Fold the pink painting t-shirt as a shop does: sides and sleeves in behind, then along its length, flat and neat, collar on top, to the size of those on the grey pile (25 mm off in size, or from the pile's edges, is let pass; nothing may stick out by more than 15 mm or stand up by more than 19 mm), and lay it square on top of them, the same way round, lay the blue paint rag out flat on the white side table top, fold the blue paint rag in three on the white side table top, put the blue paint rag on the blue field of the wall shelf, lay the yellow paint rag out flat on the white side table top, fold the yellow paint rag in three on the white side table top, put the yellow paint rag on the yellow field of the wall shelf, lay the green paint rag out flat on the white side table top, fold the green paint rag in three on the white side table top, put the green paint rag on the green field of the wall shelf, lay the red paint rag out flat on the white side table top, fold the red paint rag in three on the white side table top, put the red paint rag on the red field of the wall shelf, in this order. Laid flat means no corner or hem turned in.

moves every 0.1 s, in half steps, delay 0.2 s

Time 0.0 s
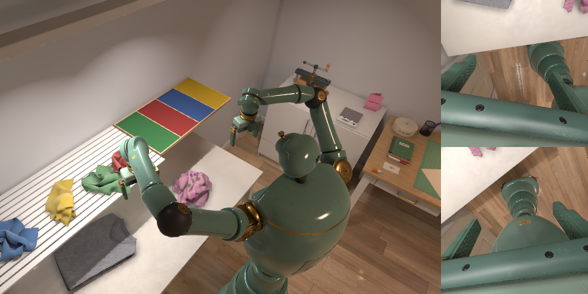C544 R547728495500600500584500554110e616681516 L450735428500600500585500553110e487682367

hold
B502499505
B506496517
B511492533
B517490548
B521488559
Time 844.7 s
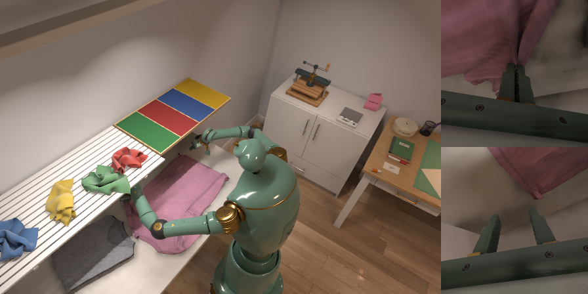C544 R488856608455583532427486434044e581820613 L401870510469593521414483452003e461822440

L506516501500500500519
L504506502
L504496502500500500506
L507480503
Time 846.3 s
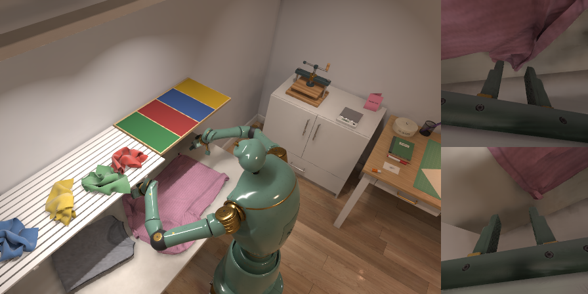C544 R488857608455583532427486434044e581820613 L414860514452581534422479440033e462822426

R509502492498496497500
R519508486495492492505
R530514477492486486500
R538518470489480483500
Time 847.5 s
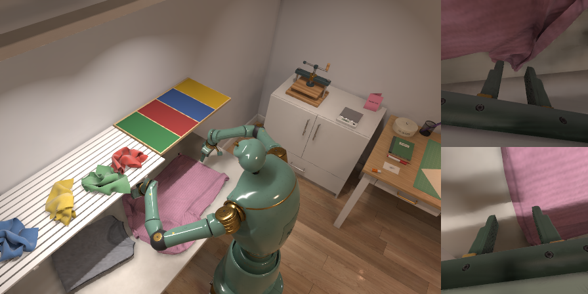C544 R507866593477597502449490414053e588819616 L414860514452581534422479440033e462822426

R515544490498496497500
R508534495500498500489
R501518494500500500500
R497506495500500500493
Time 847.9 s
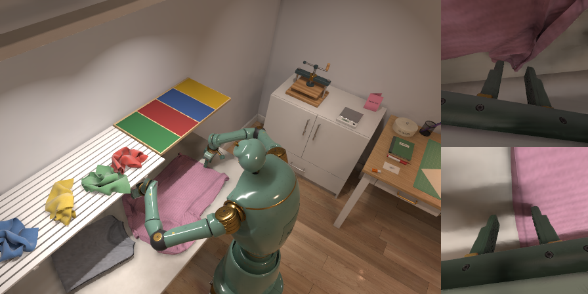C544 R512877590482598498454490412039e590824615 L414860514452581534422479440033e462822426

R496500493
R497500492500500500492
R496500490
R496500490500500500492
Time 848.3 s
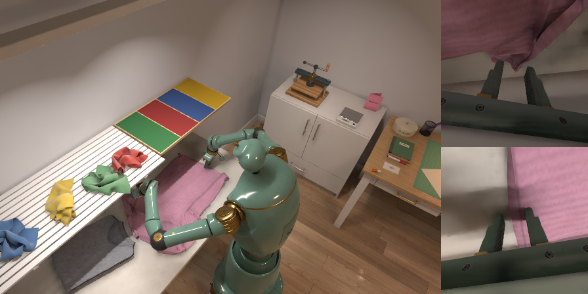C544 R511878589483598497454490412024e590825614 L414860514452581534423479440033e462822426

R496500490
R496500490500500500492
R497500492500500500492
R499500494500500500495
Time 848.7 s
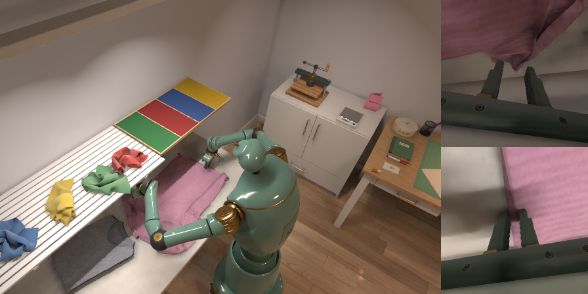C544 R510878587483598497454490412006e588825614 L414860514452581534423479440033e462822426

R506496499
R515490505
R517488508
R517488508
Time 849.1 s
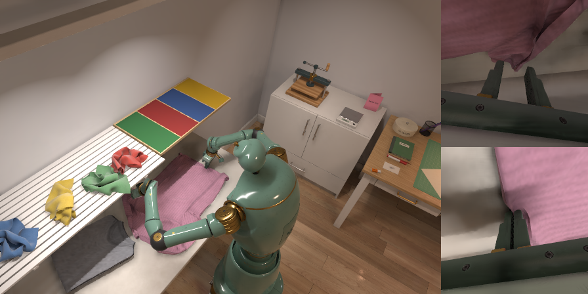C544 R510877586483598497454490412002e588825614 L414860514452581534422479440033e462822426

R518488510
R518488510
R512492504
hold
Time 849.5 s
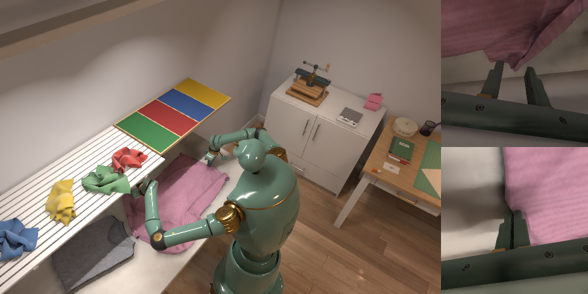C544 R515875589482598497454489412002e593823616 L414860514452581534422479440033e462822426

R500498500
hold
hold
hold
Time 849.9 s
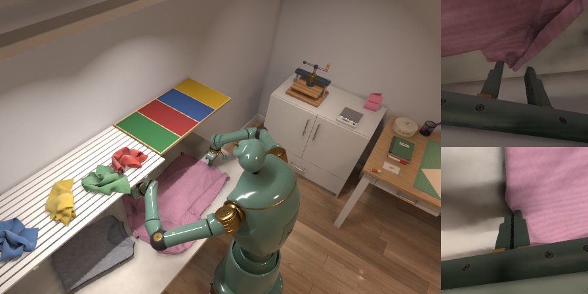C544 R515874589483598497454490412002e593823616 L414860514452581534423479440033e462822426

R510500501504504495500
R524500504507506489500
R538502505510510482500
R547502508511514476500
R552500508514514473500
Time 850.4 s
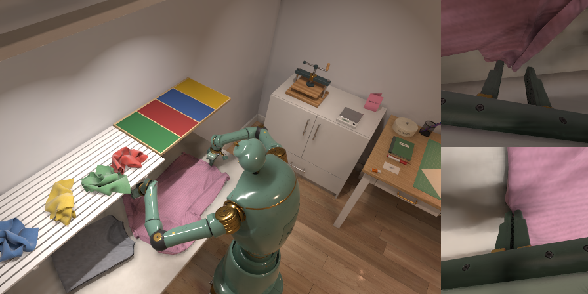C544 R518874590488599501451495413002e593822616 L414860514452581534423479440033e462822426

R554500507514512473500
R554500504510508482500
R555500501
R556502503501502497500
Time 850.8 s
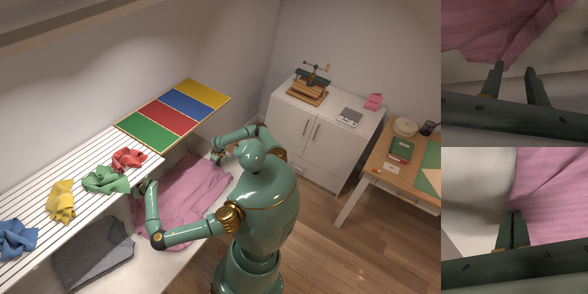C544 R529875591506599511443512418002e591817617 L414860514452581534423479440033e462822426

R554504504
R550502512
R545500519
R536502520
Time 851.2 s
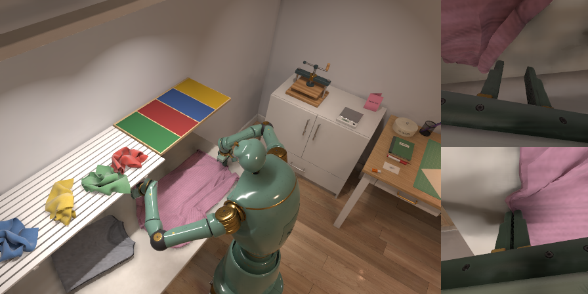C544 R542875593508599512443514419002e603816618 L414860514452581534422479440033e462822426

R522502517
R511500510
hold
hold
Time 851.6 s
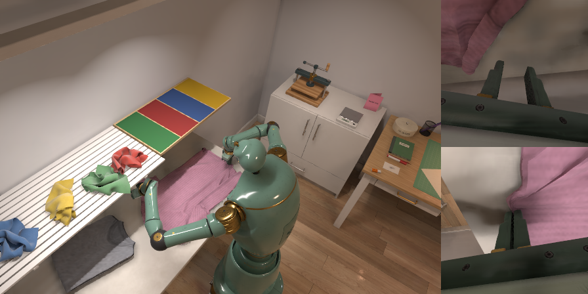C544 R548876596508599511443514419002e610815618 L414860514452581534422479440033e462822426

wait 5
L506502510498502497503
L513508520495506492492
L519512535490508487500
L526516545487512482489
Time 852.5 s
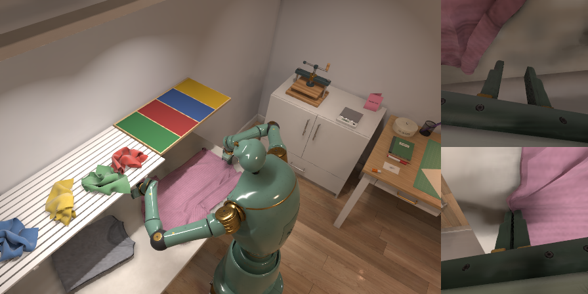C544 R548876596508599511443514419002e610815618 L415860515454582534421480441036e462822429

L528516549486512481500
L530514548486512481494
L531514549486512481500
L531516549486514481496
